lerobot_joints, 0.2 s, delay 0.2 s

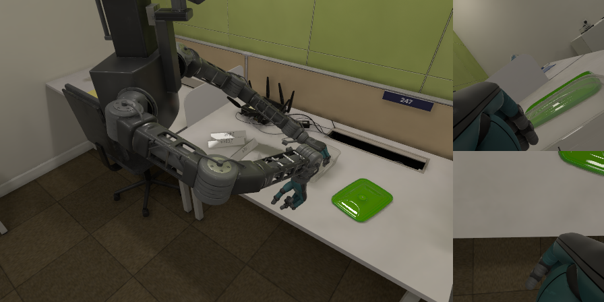R joints 78 30 -97 77 87 -85 24, 502 -167 144, -67 -31 -67, 62 27 -74, 22, tips 15 21 125, 15 72 126, 6 44 74, -10 40 66. L joints 45 36 -72 59 -1 9 60, 695 203 45, 44 -27 -85, -72 46 -52, 53, tips 15 9 123, 21 -59 125, 7 -59 124, -10 -33 68. Torso joints 392. Base. Camera 468 -905 955, -16 77 -61, 98 17 -4
{"right_j1.pos": 77.8, "right_j2.pos": 30.1, "right_j3.pos": -97.1, "right_j4.pos": 77.1, "right_j5.pos": 86.5, "right_j6.pos": -84.7, "right_j7.pos": 23.7, "right_grip.pos": 23, "right_thumb_x.pos": 15.1, "right_thumb_y.pos": 21.1, "right_thumb_z.pos": 124.6, "right_index_x.pos": 15.2, "right_index_y.pos": 72.2, "right_index_z.pos": 125.6, "right_middle_x.pos": 6.1, "right_middle_y.pos": 43.5, "right_middle_z.pos": 74.3, "right_ring_x.pos": -9.9, "right_ring_y.pos": 39.9, "right_ring_z.pos": 66.0, "left_j1.pos": 45.2, "left_j2.pos": 35.6, "left_j3.pos": -71.5, "left_j4.pos": 58.8, "left_j5.pos": -0.5, "left_j6.pos": 8.9, "left_j7.pos": 59.5, "left_grip.pos": 55, "left_thumb_x.pos": 15.2, "left_thumb_y.pos": 9.0, "left_thumb_z.pos": 123.2, "left_index_x.pos": 21.1, "left_index_y.pos": -58.9, "left_index_z.pos": 124.7, "left_middle_x.pos": 6.5, "left_middle_y.pos": -59.1, "left_middle_z.pos": 124.3, "left_ring_x.pos": -9.5, "left_ring_y.pos": -32.8, "left_ring_z.pos": 67.5, "t1.pos": 391.9, "forward.pos": 0.0, "left.pos": 0.0, "turn_left.pos": 0.0}

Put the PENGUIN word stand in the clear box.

{"right_j1.pos": 77.8, "right_j2.pos": 30.0, "right_j3.pos": -97.1, "right_j4.pos": 77.1, "right_j5.pos": 86.5, "right_j6.pos": -84.7, "right_j7.pos": 23.7, "right_grip.pos": 22, "right_thumb_x.pos": 15.2, "right_thumb_y.pos": 21.2, "right_thumb_z.pos": 124.6, "right_index_x.pos": 15.1, "right_index_y.pos": 72.0, "right_index_z.pos": 125.0, "right_middle_x.pos": 6.1, "right_middle_y.pos": 43.6, "right_middle_z.pos": 74.6, "right_ring_x.pos": -10.0, "right_ring_y.pos": 40.6, "right_ring_z.pos": 65.6, "left_j1.pos": 45.5, "left_j2.pos": 38.9, "left_j3.pos": -72.1, "left_j4.pos": 63.7, "left_j5.pos": 0.1, "left_j6.pos": 7.3, "left_j7.pos": 60.6, "left_grip.pos": 51, "left_thumb_x.pos": 17.9, "left_thumb_y.pos": 4.7, "left_thumb_z.pos": 123.8, "left_index_x.pos": 20.8, "left_index_y.pos": -59.1, "left_index_z.pos": 124.8, "left_middle_x.pos": 6.5, "left_middle_y.pos": -59.0, "left_middle_z.pos": 124.3, "left_ring_x.pos": -9.5, "left_ring_y.pos": -32.8, "left_ring_z.pos": 67.5, "t1.pos": 391.9, "forward.pos": 0.1, "left.pos": 0.2, "turn_left.pos": 0.0}
